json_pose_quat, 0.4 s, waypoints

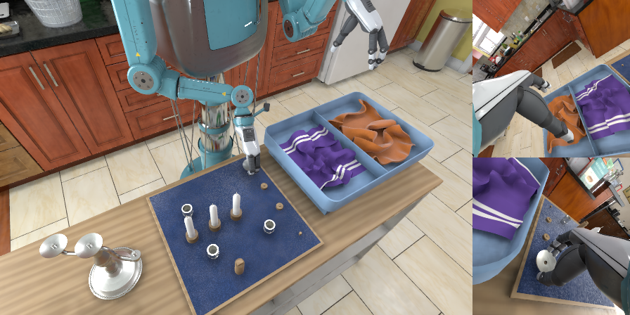R 342 -129 42, 0 0 -100, 84 -55 0, 48, tips 15 16 124, 24 79 126, 7 79 125. L 448 127 372, 0 0 -100, -100 0 0, 96, tips 15 12 123, 21 -106 124, 4 -106 125. Base. Camera 702 -559 713, -46 46 -75, 69 72 2
{"right": {"position": [0.342, -0.129, 0.042], "rotation": [0.000, 0.880, 0.474, 0.000], "gripper": 0.048, "thumb": [0.015, 0.016, 0.124], "index": [0.024, 0.079, 0.126], "middle": [0.007, 0.079, 0.125]}, "left": {"position": [0.448, 0.127, 0.372], "rotation": [0.000, 0.707, -0.707, 0.000], "gripper": 0.096, "thumb": [0.015, 0.012, 0.123], "index": [0.021, -0.106, 0.124], "middle": [0.004, -0.106, 0.125]}, "base": [0.000, 0.000, 0.000]}

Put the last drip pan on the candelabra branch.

{"right": {"position": [0.333, -0.272, 0.109], "rotation": [-0.001, 0.931, 0.364, -0.001], "gripper": 0.033, "thumb": [0.015, 0.020, 0.124], "index": [0.024, 0.077, 0.126], "middle": [0.007, 0.077, 0.125]}, "left": {"position": [0.448, 0.126, 0.372]}}
